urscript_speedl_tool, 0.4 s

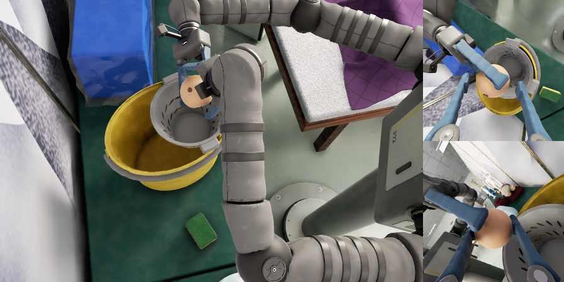R -22 738 442, 13 11 -99, -72 69 -2, 77. L -18 717 440, -31 88 37, 49 48 -73, 112. Camera 1127, 2 92 39, 100 -2 0

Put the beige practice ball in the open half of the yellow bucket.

speedl(in_tool([0.000, 0.000, 0.000, 0.00, 0.00, 0.00]), a=5) # right
rq_move(142) # right
speedl(in_tool([0.000, 0.000, 0.037, 0.00, 0.00, 0.00]), a=5) # left
rq_move(24) # left
